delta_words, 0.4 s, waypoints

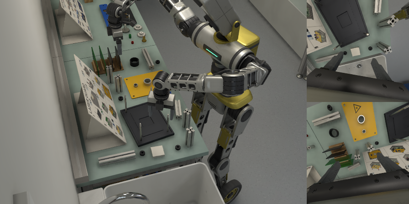R -187 1218 1593, 0 100 0, 24 0 -97, 110. L 30 1272 1160, 0 100 0, 97 0 -23, 84. Base. Camera 1475, 0 72 70, 100 0 0

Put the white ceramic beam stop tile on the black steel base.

L left 16 down 155 near 54 ccw 25 close 7 B500500500
